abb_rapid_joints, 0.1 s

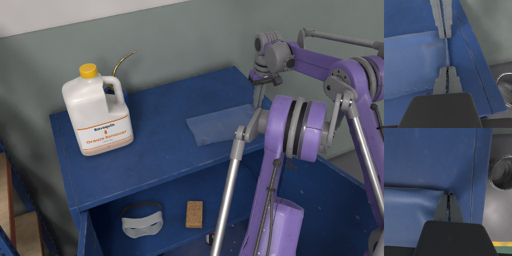R joints 8 47 105 3 83 -2, 649 -259 914, 5 3 -100, -11 -99 -3, 3. L joints -47 41 132 -43 53 55, 549 -249 916, 77 -7 -63, -11 -99 -3, 2. Torso joints 330. Camera -190 335 1680, 70 -29 -65, -40 -92 -3
T_ROB_R: MoveAbsJ [7.9,46.6,105.2,2.7,83.1,-1.8], vmax, fine, tool0;
T_ROB_R: g_MoveTo 2.7;
T_ROB_L: MoveAbsJ [-46.7,41.0,131.7,-43.4,52.5,54.5], vmax, fine, tool0;
T_ROB_L: g_MoveTo 2.3;
Set_torso [330.0];

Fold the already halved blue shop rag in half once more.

T_ROB_R: MoveAbsJ [7.8,46.9,105.0,2.7,83.0,-1.7], vmax, fine, tool0;
T_ROB_R: g_MoveTo 2.9;
T_ROB_L: MoveAbsJ [-46.5,41.0,131.3,-43.0,52.7,54.1], vmax, fine, tool0;
T_ROB_L: g_MoveTo 0.0;
